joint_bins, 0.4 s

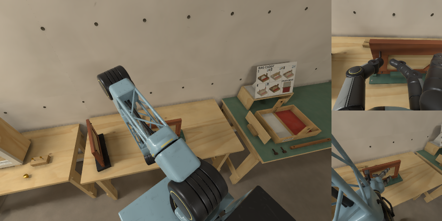R joints -3 73 -5 135 23 -86 107, 590 -126 216, 79 -40 -47, -45 -89 0, 14, tips 0 -20 176, 30 122 159, 0 17 178, -30 125 157. Torso joints 848. Camera 4 157 1178, 54 -39 -74, -59 -81 0

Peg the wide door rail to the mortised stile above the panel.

128 128 127 128 127 128 128 24 128 128 128 128 128 128 128 128 128 128 128 128 128
